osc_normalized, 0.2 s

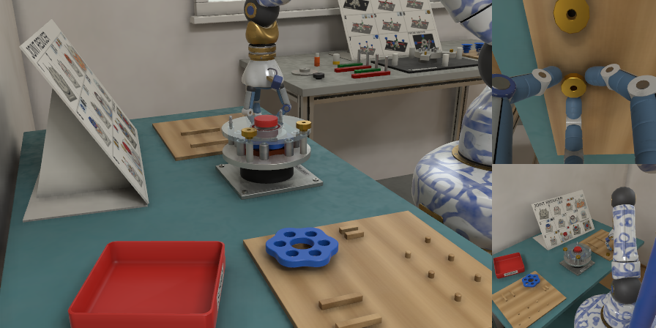R 353 -394 22, 0 -1 -100, 85 -53 1, 29, tips 0 -22 145, 18 11 145, -20 11 146. Base. Camera 758 666 361, -30 -88 -36, -94 33 -3

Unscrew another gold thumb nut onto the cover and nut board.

[0.004, 0.023, 0.109, 0.002, 0.001, -0.038, 0.32, 0.000, -0.013, 0.002, 0.011, 0.004, 0.002, -0.011, 0.006, 0.002, 0.000, 0.000, 0.000]
